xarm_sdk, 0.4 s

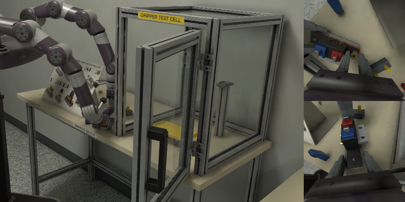R 499 6 20, 6 79 -61, 100 -8 0, 58. L 508 124 64, -2 0 -100, -12 99 0, 29. Base. Camera 965 -1600 711, -13 94 -32, 99 16 4
right.set_servo_cartesian([499.1, 6.3, 19.9, -179.6, -52.1, 85.0])
right.set_gripper_position(521)
left.set_servo_cartesian([507.8, 123.6, 63.8, 179.8, -1.0, -173.0])
left.set_gripper_position(260)
base.move(0.0, 0.0, 0.0)

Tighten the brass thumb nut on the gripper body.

right.set_servo_cartesian([499.0, 6.6, 19.9, -179.4, -52.1, 84.9])
right.set_gripper_position(362)
left.set_servo_cartesian([507.8, 123.8, 64.0, 180.0, -0.7, -119.0])
base.move(-0.1, 0.0, 0.0)
